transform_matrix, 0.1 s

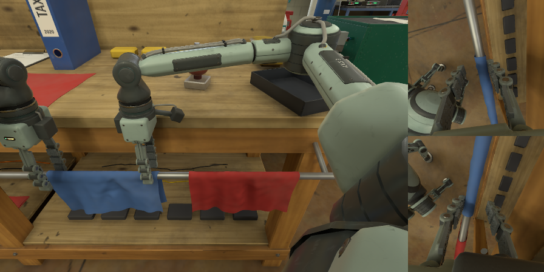R 486 -225 750, -1 0 -100, 71 -70 -1, 45. L 625 -48 758, 6 4 -100, 70 -71 2, 46. Camera 130 -62 1108, 58 -58 -57, -70 -71 0
right matrix: 0.705 0.710 -0.006 0.486 0.710 -0.705 0.003 -0.225 -0.002 -0.006 -1.000 0.750; gripper: 0.045
left matrix: 0.709 0.703 0.061 0.625 0.702 -0.711 0.038 -0.048 0.070 0.016 -0.997 0.758; gripper: 0.046

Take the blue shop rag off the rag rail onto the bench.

right matrix: 0.705 0.709 -0.001 0.484 0.709 -0.705 -0.002 -0.224 -0.002 0.001 -1.000 0.749; gripper: 0.044
left matrix: 0.709 0.703 0.048 0.625 0.702 -0.711 0.048 -0.048 0.068 -0.001 -0.998 0.755; gripper: 0.044
